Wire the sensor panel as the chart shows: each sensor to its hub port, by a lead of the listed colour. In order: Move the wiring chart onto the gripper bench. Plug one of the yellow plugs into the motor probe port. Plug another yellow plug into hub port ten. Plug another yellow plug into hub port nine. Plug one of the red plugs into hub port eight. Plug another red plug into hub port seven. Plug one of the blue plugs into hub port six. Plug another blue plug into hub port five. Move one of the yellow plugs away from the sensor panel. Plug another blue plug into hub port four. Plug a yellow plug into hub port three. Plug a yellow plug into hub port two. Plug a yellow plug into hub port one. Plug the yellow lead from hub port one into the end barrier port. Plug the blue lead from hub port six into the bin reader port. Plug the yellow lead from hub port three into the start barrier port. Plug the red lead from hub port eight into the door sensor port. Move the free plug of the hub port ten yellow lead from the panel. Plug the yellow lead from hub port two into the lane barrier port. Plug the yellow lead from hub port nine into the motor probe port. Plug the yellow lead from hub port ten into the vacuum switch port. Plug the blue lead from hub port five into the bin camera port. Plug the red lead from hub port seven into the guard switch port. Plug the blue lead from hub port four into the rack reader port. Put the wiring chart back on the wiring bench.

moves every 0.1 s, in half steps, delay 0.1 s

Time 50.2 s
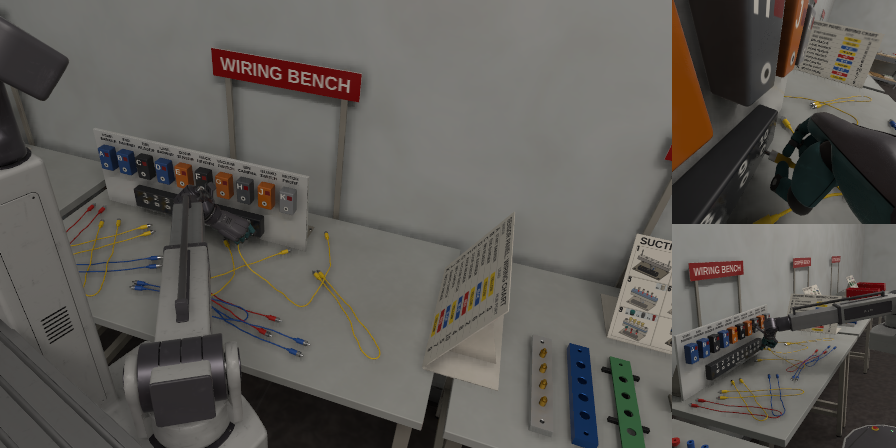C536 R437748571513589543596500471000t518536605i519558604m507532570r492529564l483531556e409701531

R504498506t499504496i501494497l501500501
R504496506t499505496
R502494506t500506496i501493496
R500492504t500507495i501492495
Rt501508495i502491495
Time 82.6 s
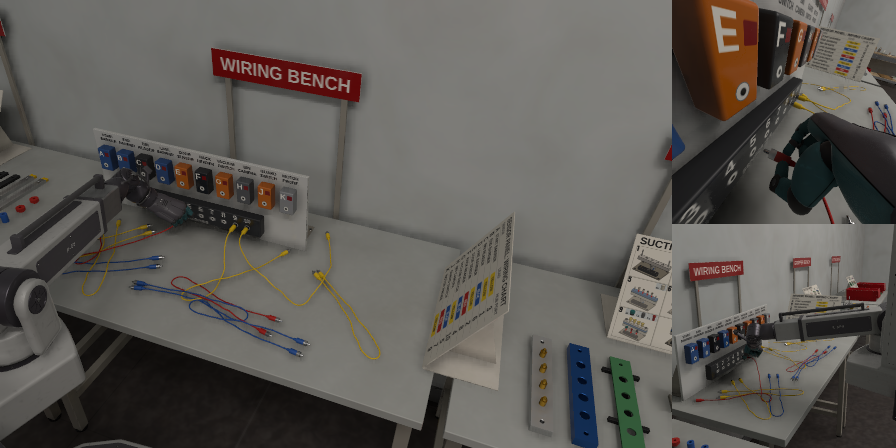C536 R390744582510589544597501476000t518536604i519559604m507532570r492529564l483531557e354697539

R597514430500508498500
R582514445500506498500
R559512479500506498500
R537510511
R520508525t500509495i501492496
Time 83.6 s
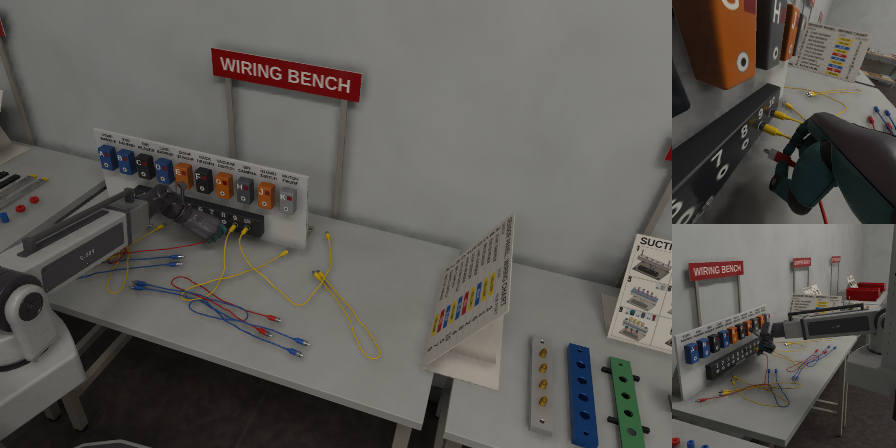C536 R416748572514589544595500470000t519536604i519560605m507532570r492528564l483531557e374701531

hold
hold
hold
hold
hold
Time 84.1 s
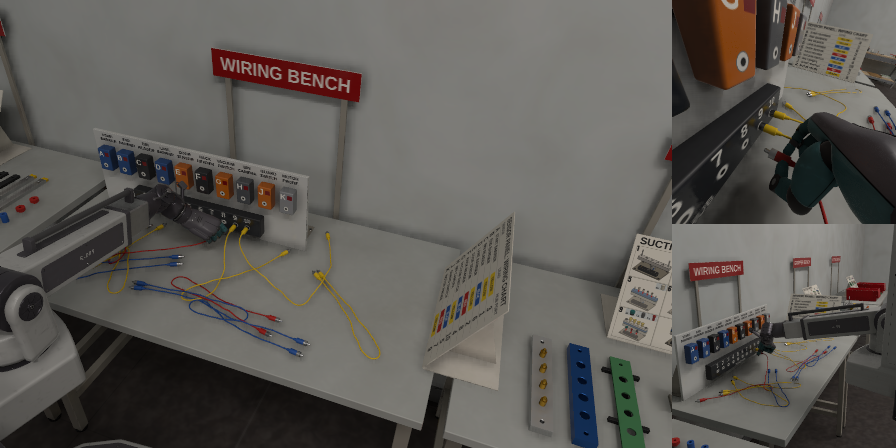C536 R416748572514589544595499470000t519536604i519559604m507532570r492528564l483531557e374701531

R503502512
R504502524
R506502528
R508500525
R508500521
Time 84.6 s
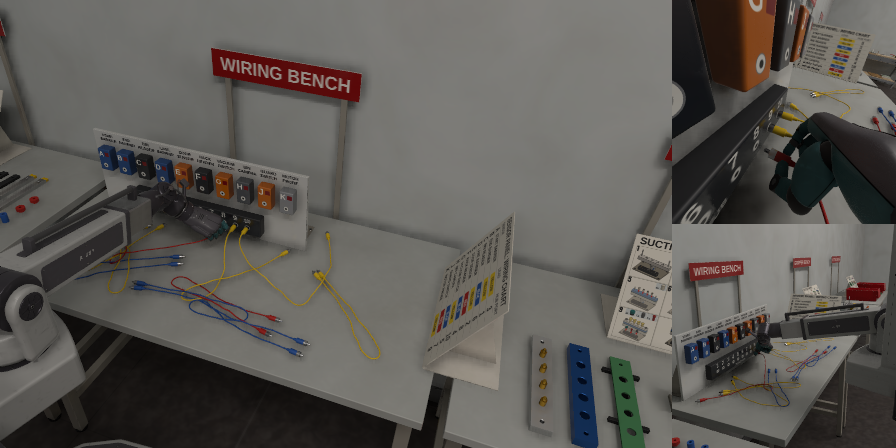C536 R416749576514589543595499470000t519536604i519559604m507532570r492528564l483531557e375701535

R507500515
R505498510
R504498506
R504496506i501494497
R504496506t500505497i501493496
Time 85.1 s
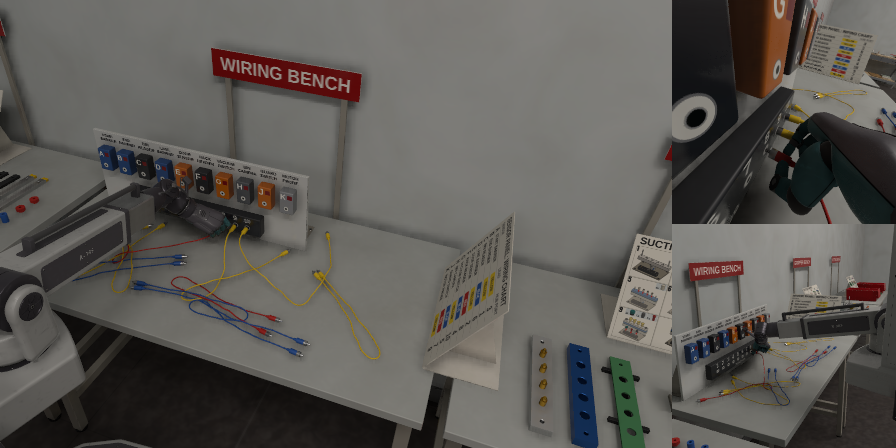C536 R417748579514589543595499470000t519536603i519560604m507532570r492528564l483531557e376701539

R504496506t500507496i501492495
Ri502491495
R502500504t501509495i502490494
Rt501510494
Rt502512493i503488493
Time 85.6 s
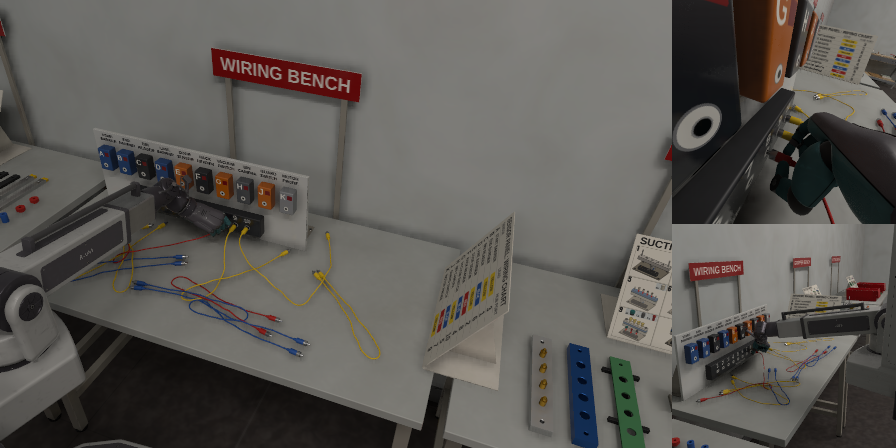C536 R418748579514589544595499470000t518536603i519559604m507532570r492528564l483531557e376701539

R504500504t502516490i503484490l501500501
R504500506
R505502510t503517489i504484489
R503502514
R503502518t503518488
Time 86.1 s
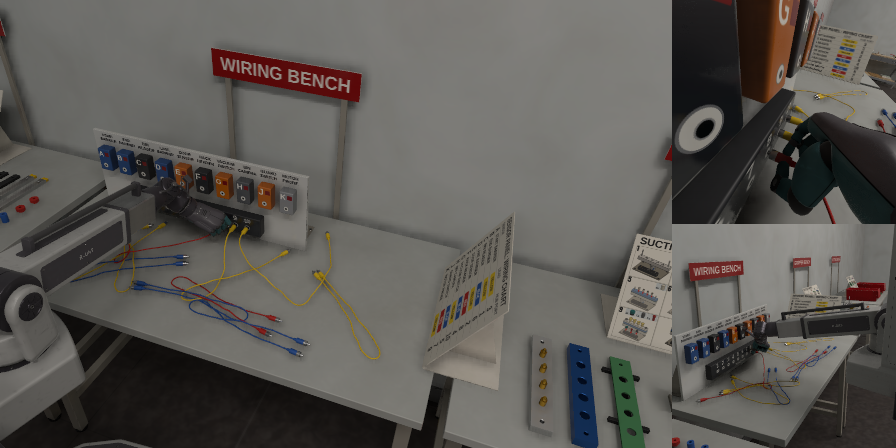C536 R418748580514589544595499470000t517536604i519558603m507532570r492528564l483531557e376701540

R506502520i503485490
R508502519
R505500518
Rt503517489i503484489
R503502516
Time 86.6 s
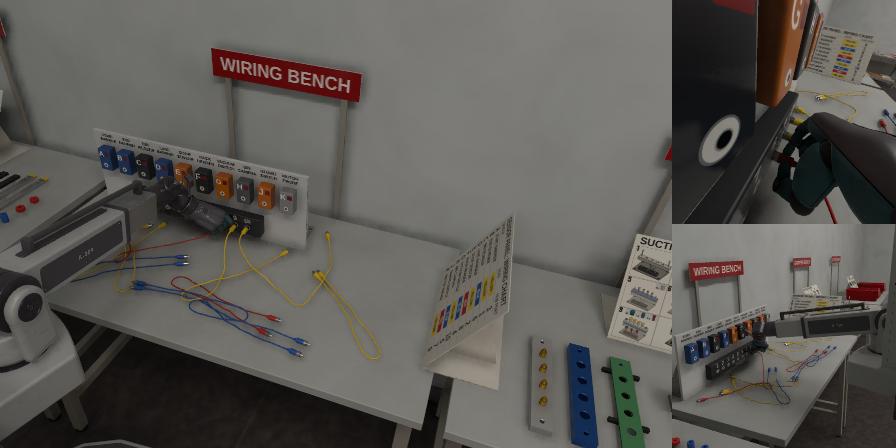C536 R418747582514589544595500470000t515537604i520558603m507532570r492528564l483531557e377701542

hold
hold
hold
R498504506
R496504500
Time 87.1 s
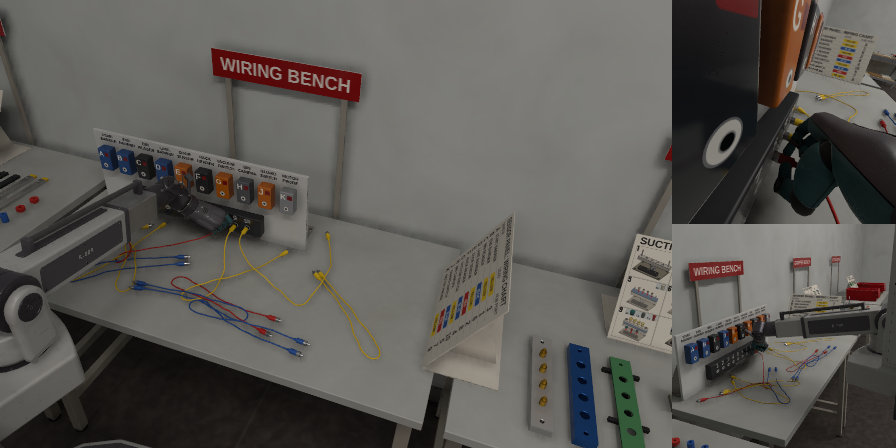C536 R418747582514589544595500470000t514537604i519558603m507532570r492528564l483531557e377701542

R496504496
R496504496t503513492i502488492r500500499
Rt500505498i500496498l501500500
Rt499500500i500501500r499500500l499500500
R500500498t499499500r499500500l499500500
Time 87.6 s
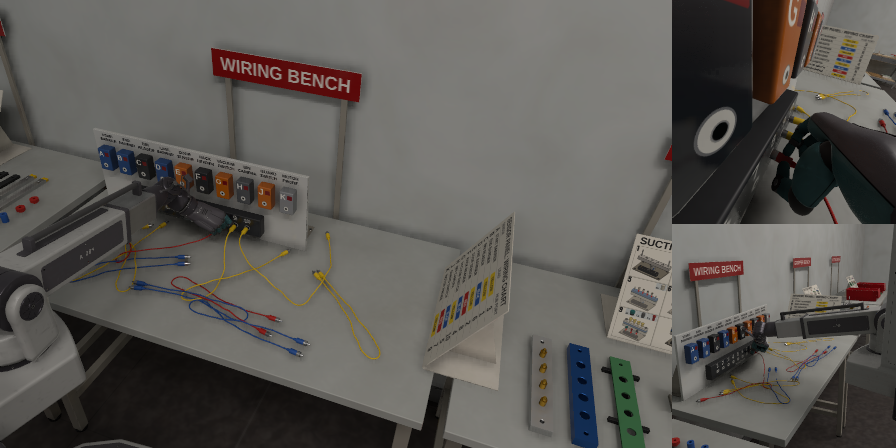C536 R418748581514589544595500470000t516537604i519559603m507532570r492528564l483531557e376701541

Rt499499500r499500500l501500500
R502500496t499498500i500500499r501500500l501500500
R500500494t499497499i499502500
R497494486t499492499i499506501m500501505r500500503l500500502
R492486479t501492501i498509502m500502509r500499505l500500508
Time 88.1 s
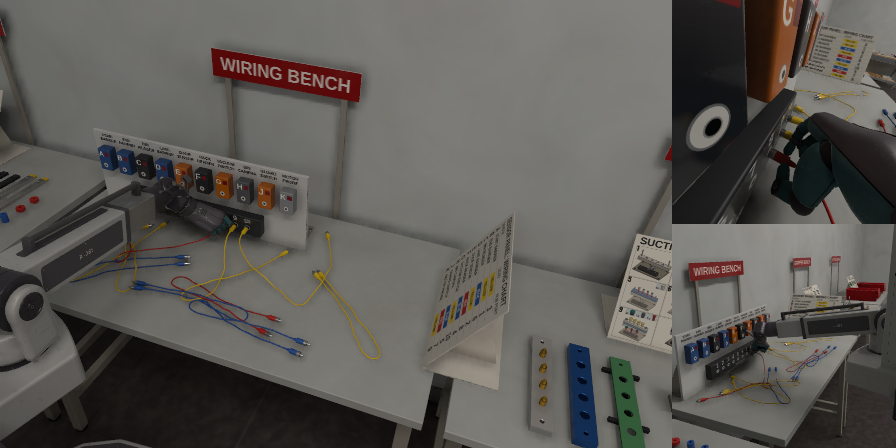C536 R417748580514589544595500470000t515533604i519562603m507532570r492528564l482531556e376701540

R489476467t502495501i499506502m500502509r499502509
R491470457500502502500t502499500m500503509r500501506l500501509
R496466444500508502500t501500499m500501504r500501504l500501504
R507468431498518502500m500501503r500501503
R533482415498536504500m500501503r500501503l500501502
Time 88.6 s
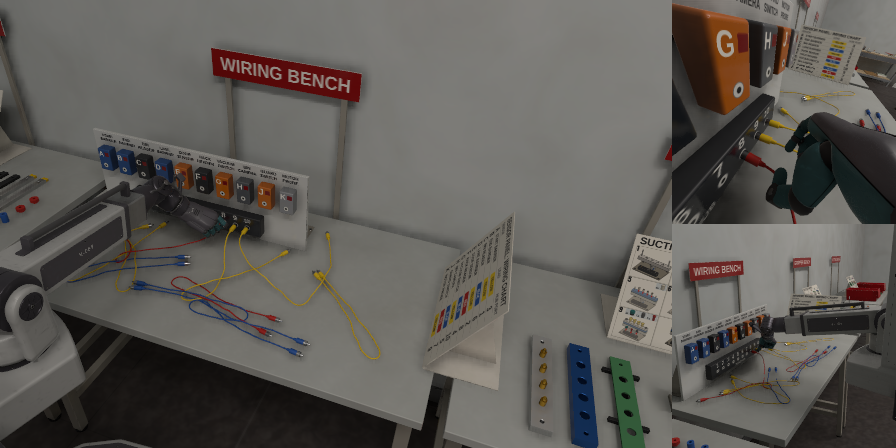C536 R415740568515589543594500466010t517527604i518569606m507535582r492529574l482531566e373695531

R559500403498554504500
R568510394498566504500m499501503r499501503l500501504
R570514390498572504500m499501503
R572512390498574504500
R574510390496576502500
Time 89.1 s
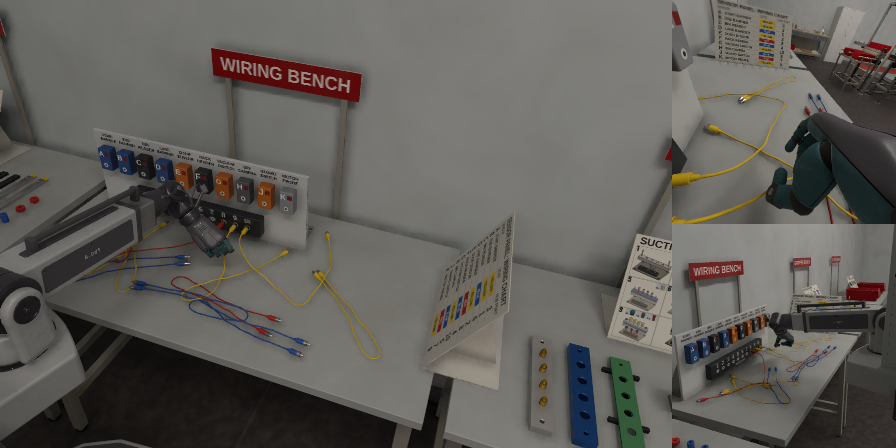C536 R431740541531590531564504423010t517527604i518569606m506536586r491531578l482532570e383693523

R578512390496576500500
R580514389496578498500
R574516394496574498500
R567518403494568498500
R554518424494556498500
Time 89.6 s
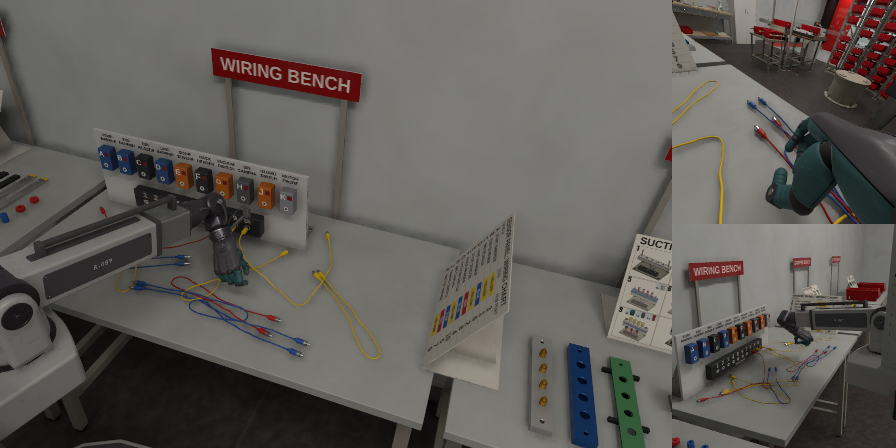C536 R450744511543590503502503400010t517527604i518569606m506537587r491531578l482532570e408695518

R544516442496546498500
R529512462496532500500
R518508475496520500500
R509504487498510500500
hold
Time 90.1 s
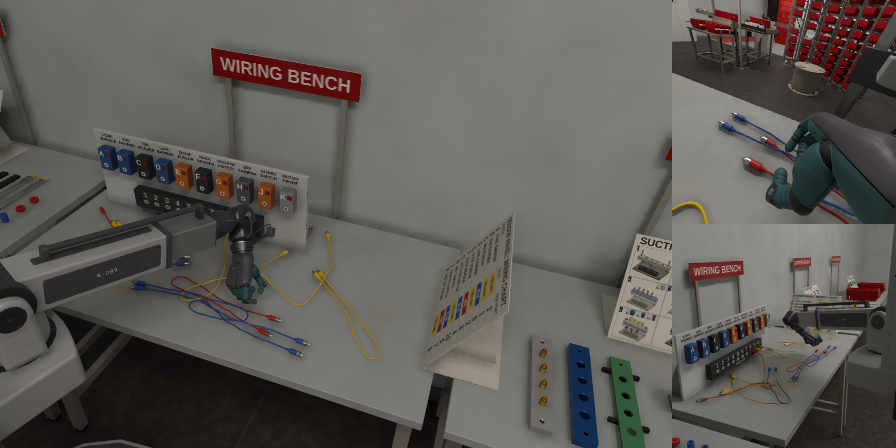C536 R459747498542590487470500405010t517527604i518569606m506537587r491531578l482532570e425699515

hold
R512514495500502500500
R525530488500506500500
R539542483500508500500
R545548480500510500500
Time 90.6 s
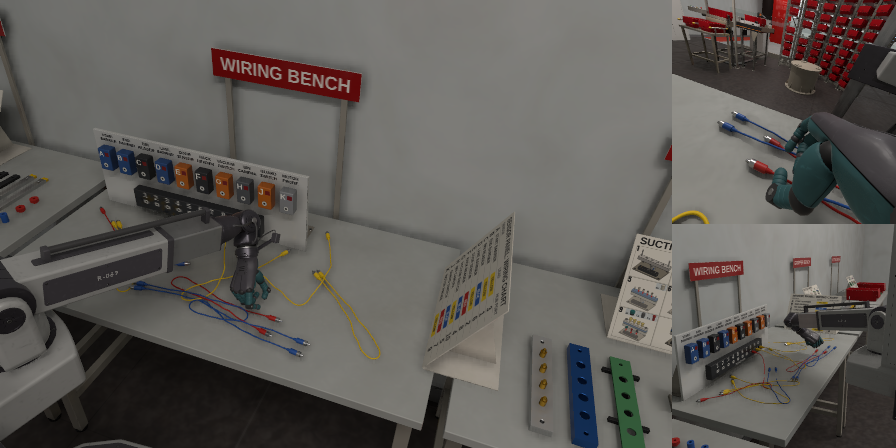C536 R462751496541590486467500406010t517527604i518569606m506537587r491531578l482532570e429702514

R535550483500508500500
R521544490500504500500
R510534495500502500500
R504522498
R500512500
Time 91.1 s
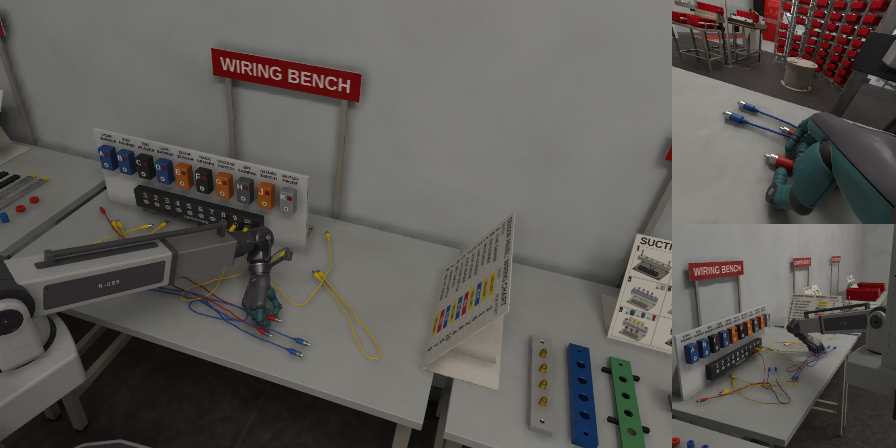C536 R468762493541590483462500407010t517527604i518568605m506537587r491531578l482532570e438712513

R500508502
Rt500503500i499497500
Rt500505500i500496500
hold
Ri500496501
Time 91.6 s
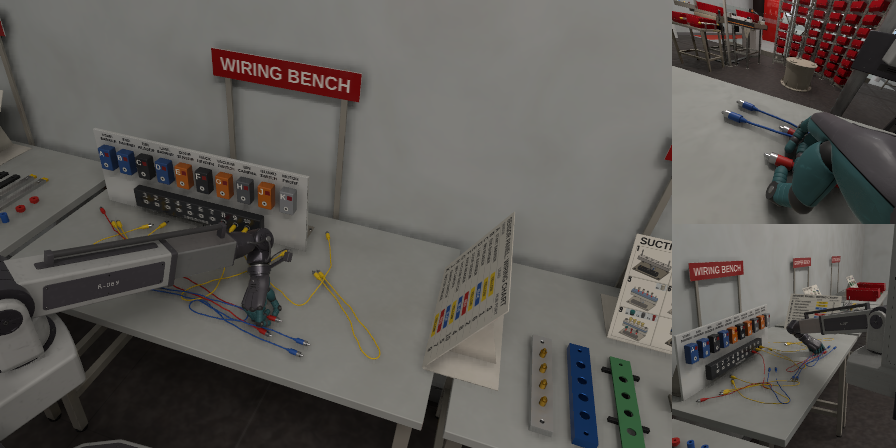C536 R468762493541590483462500407006t518530603i518565604m506537587r491531578l482532570e438713512

Ri500496501
Rt499502501i500496500
R502504502t499502501i500496500
R502502500t499503501i500496500
R502498500t499500500i500499500
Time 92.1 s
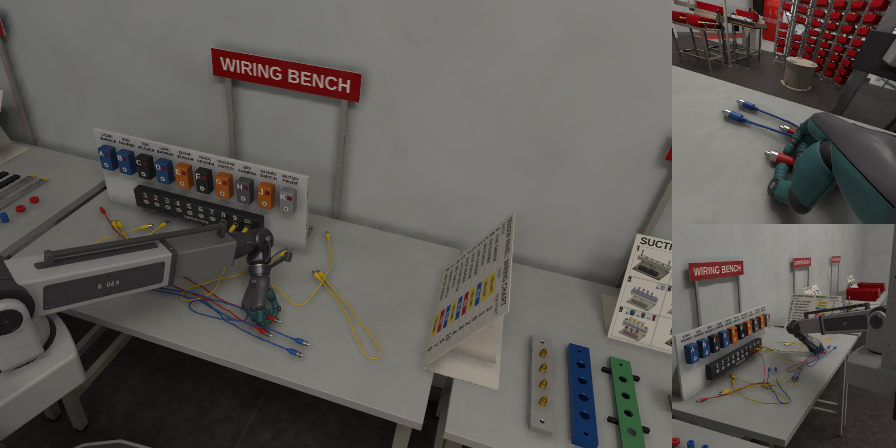C536 R468762493541590483462500407000t518533604i519560604m506537587r491531578l482532570e438713513

R502492502t500502499i501498499m500499498r500500498l501500499
R502482502t500503498i501497498m501498496r501499496l501499496
R500472500t500502499i500498499l502499496
R500462500t500502499i500497498m500498496r500499496l501499496
R502452502m500498496r500499496l501500497
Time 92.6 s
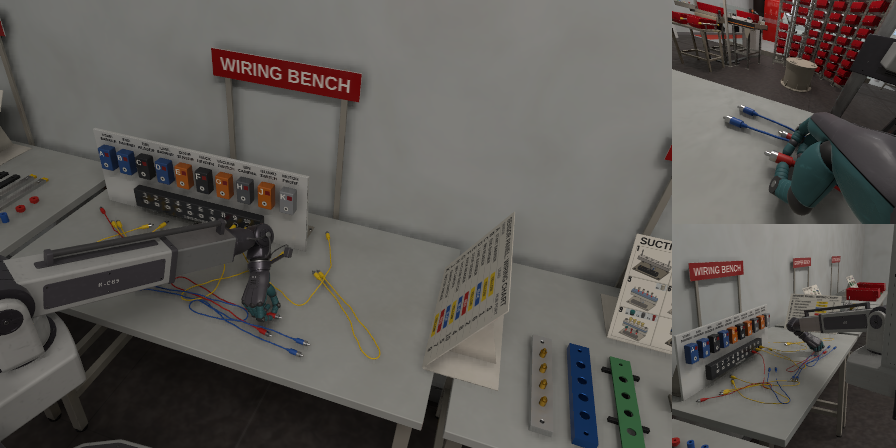C536 R468758493541590483462500407000t518534604i519559604m507535583r492530575l483531566e437710512

R502450502m500499496r500499496
R502454502
R502468500
R502486500
hold
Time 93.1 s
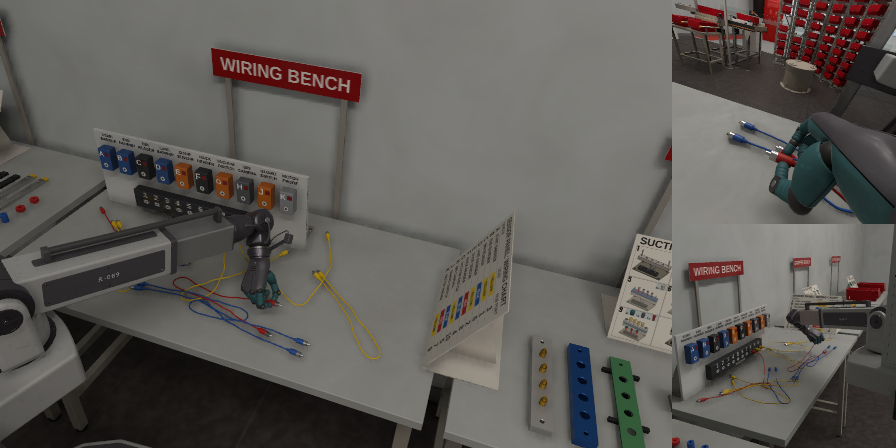C536 R468747493541590484462500407000t518535604i519559604m507534579r492529572l483531563e437700512

hold
R489496511500492500500
R476490526500480500500t500503498i501495498m500500498r500500497l500500499
R461486543500466502500t500504498m500499496r500499496l501500498
R449484560500454504500m500499496r500499496l501500496
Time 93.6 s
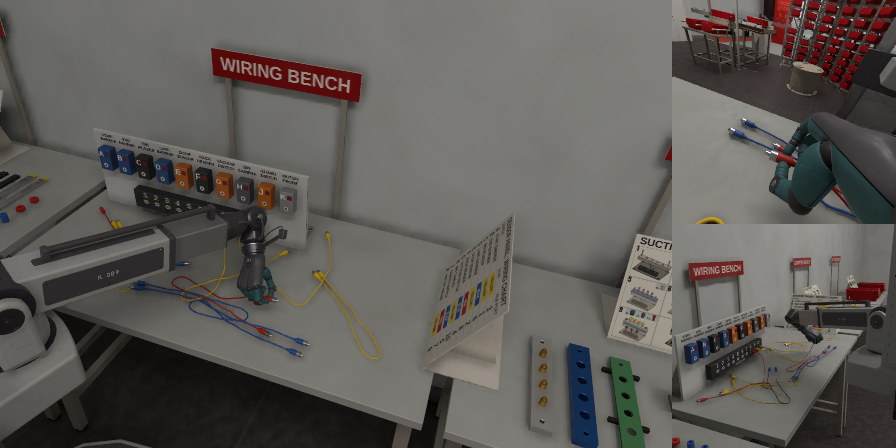C536 R465745497542590487472500404000t518535604i519559604m507534578r492529571l483531563e433699513

R430482576500440504500i501495497m500499496r500499496
R417484587500430502500t500504497i501494496m500499496r500500496l501500497
R411490593500424502500t500506497i501493496m500500496
R409496597500424504500t501507496i502492496m500500497r500500497
R407500598498424502500t501508495i502491495m500500498r500500497l500500499
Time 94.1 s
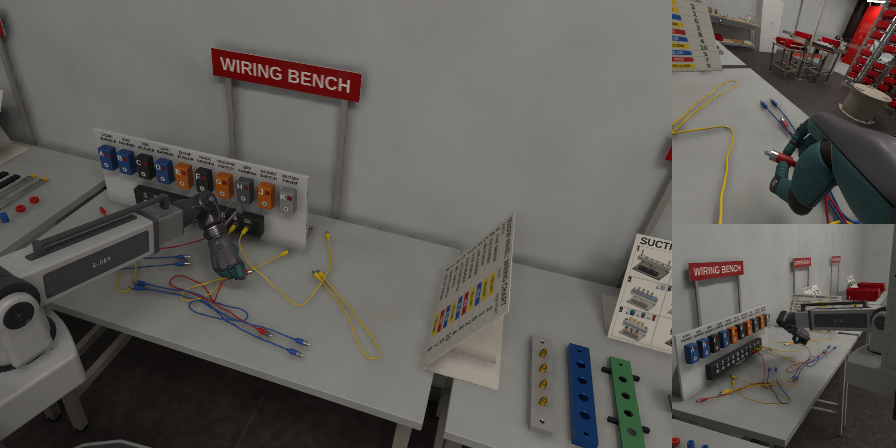C536 R444742520539591512531499405000t518535604i519559604m507533572r492528566l484531558e403695518

R405500598500426502500t501509494i502490494
R407502598502430502500
R412508601504434500500
R416514605504440500500t501509494
R422520604506448500500
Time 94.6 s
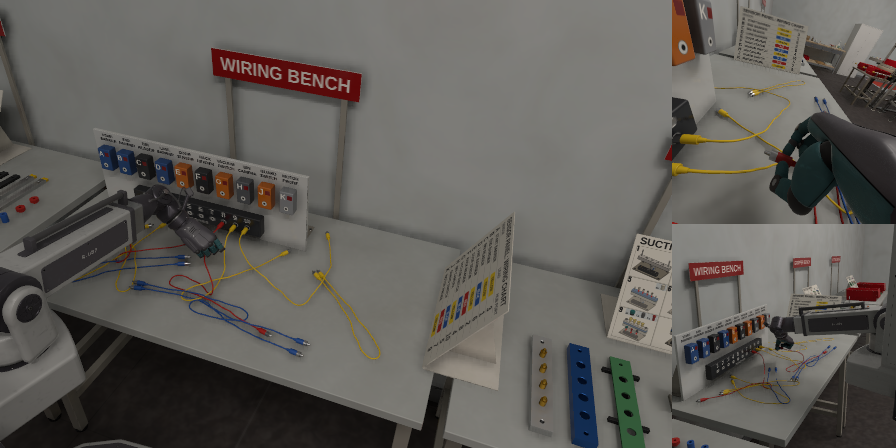C536 R418743547525591532582498443000t518536604i520558604m507532570r492528564l483531557e376695520

R438522599508458499500
R457520590508468499500
R476518578506480502500
R493516563504490502500
R505510544504496502500
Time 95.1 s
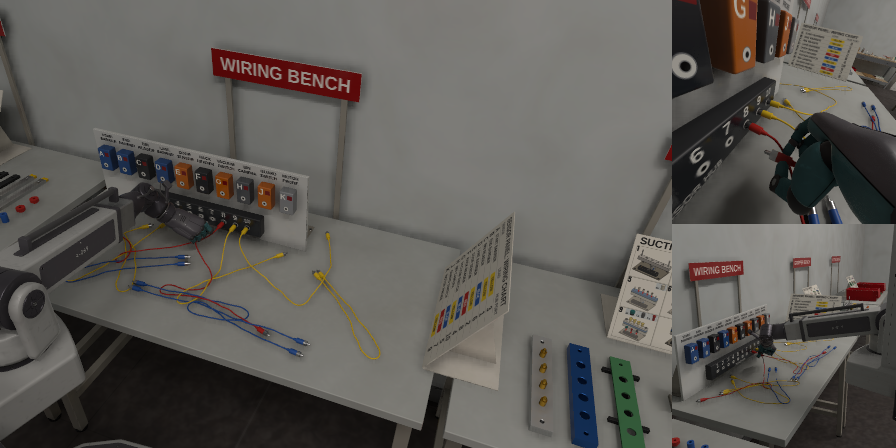C536 R405748571515590542595499469000t518536604i520558604m507532570r492528564l483531557e365700530

R512504527502498502500t501508495i501492496m500500499r499501498
R509500513t500504497i500495498
Rt500503497i500496498
Rr500500499
hold
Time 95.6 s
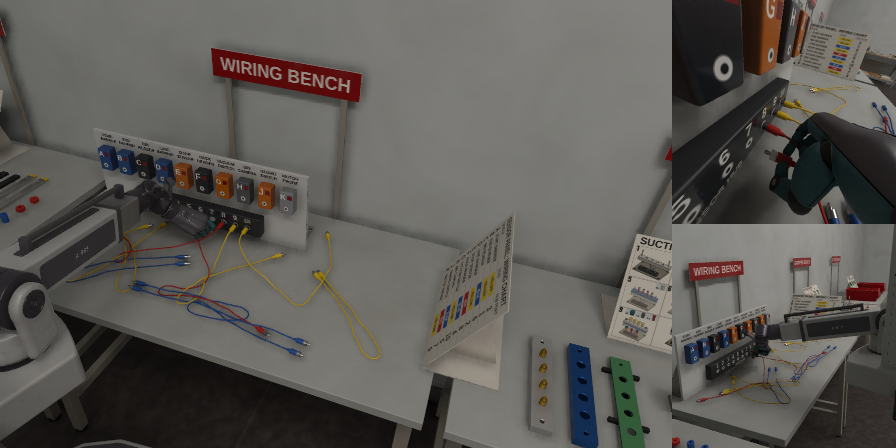C536 R405748576514589543596500470000t518536604i519559604m507532570r492529564l483531556e366701536

hold
R507500508
R509500517
R512498523
R512498521
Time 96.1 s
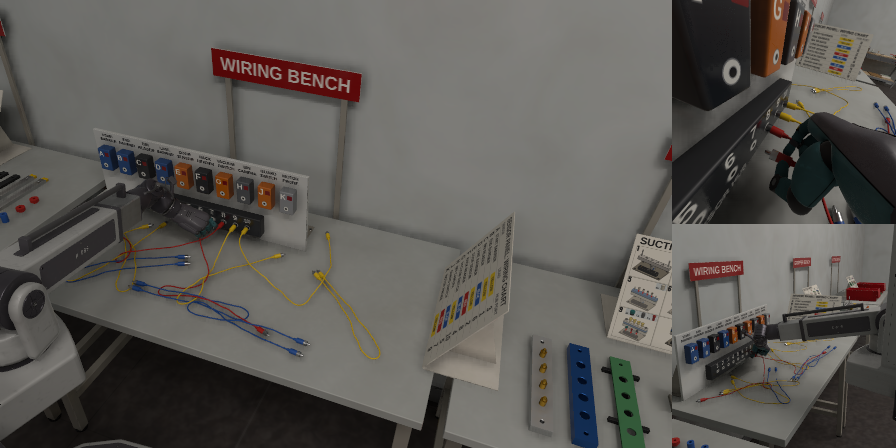C536 R406748578514589543596500470000t519536604i519560604m507532570r492529564l483531556e367701537

R509498515
R507498511
R507498510
R507498508
R504498506
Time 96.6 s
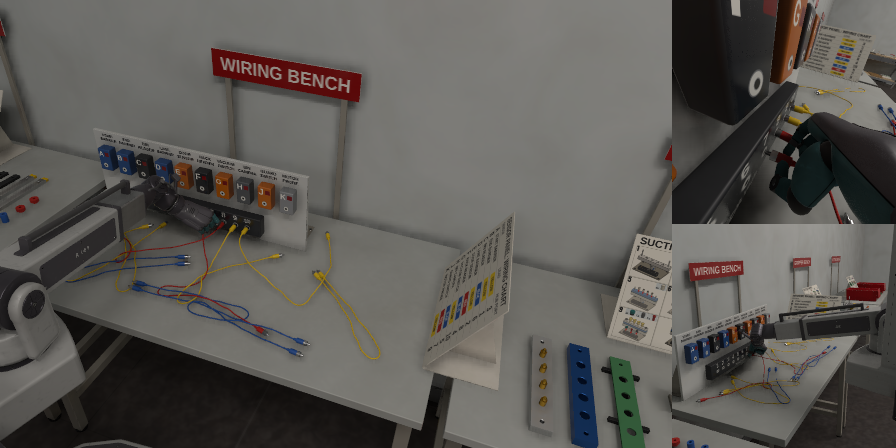C536 R408748582514589543595500470000t518536604i519560604m507532570r492529564l483531556e368701541

R502496504
R500496504t501504497i501493496
Rt501505497i501492496
R502500502t501506496i502491495
Rt501507496i502490495
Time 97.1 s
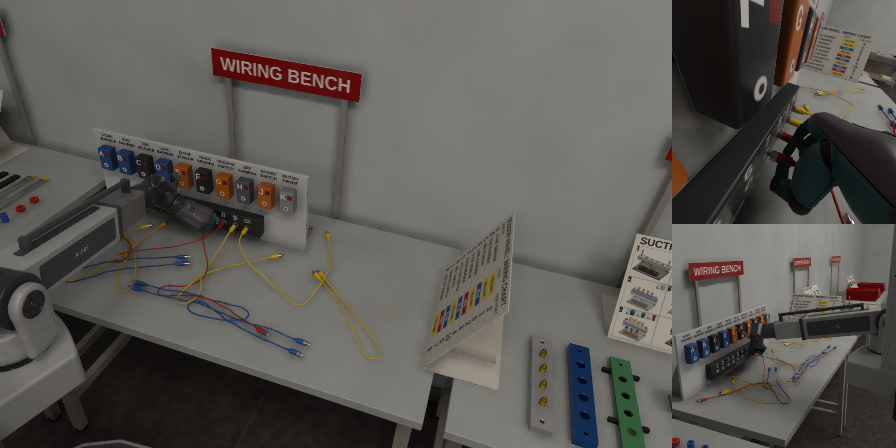C536 R408747583514589543595500470000t518536604i519559604m507532570r492529564l483531556e368700542

Rt501508495i502490494
Rt501509495i502490494
hold
hold
Rt502514490i503486490m500500501
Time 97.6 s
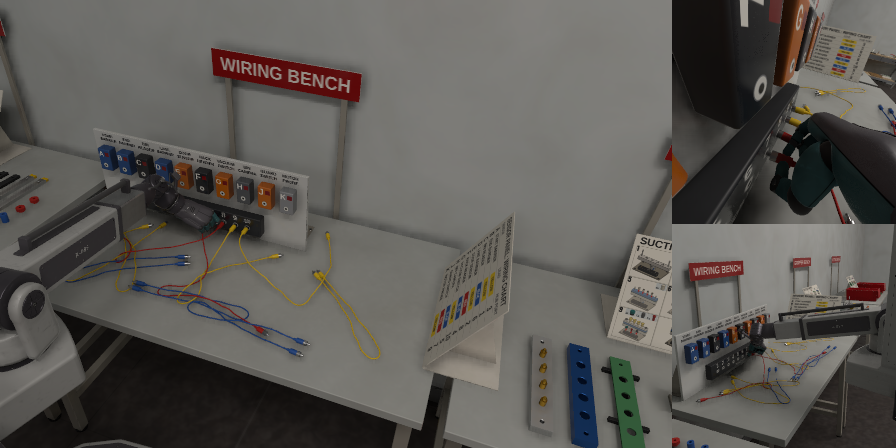C536 R408747583514589543595500470000t518536604i519558604m507532569r492529564l483531556e368700542

R502500504t502516489i503484489
R505500508t502517488i503483489
R505498512i503484490
R505498514t503518488
R505500516
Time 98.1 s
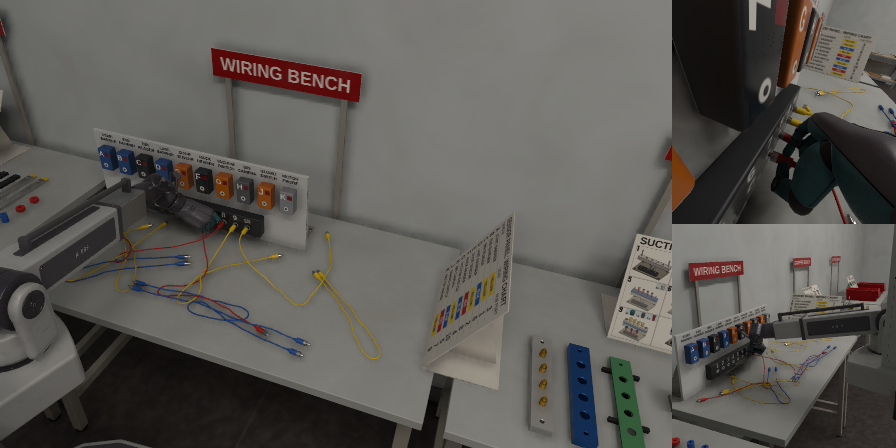C536 R408747584514589543595500470000t517536604i520557603m507532570r492529564l483531556e369700543

R505500518
R507500517
hold
hold
Rt506518487m500500499
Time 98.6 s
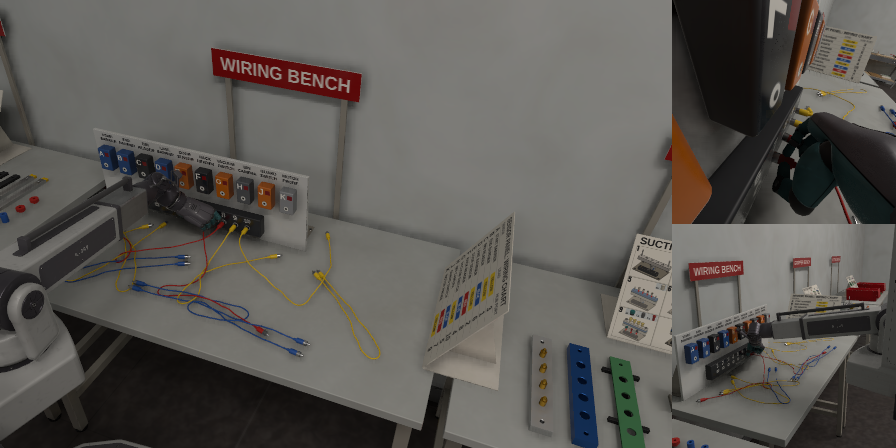C536 R409747585514589543595500470000t516537604i519557603m507532570r492529564l483531556e369700545

R502500506
R502502500
R500502498
R500500498t504514491i502488493
Rt500505497i500496498
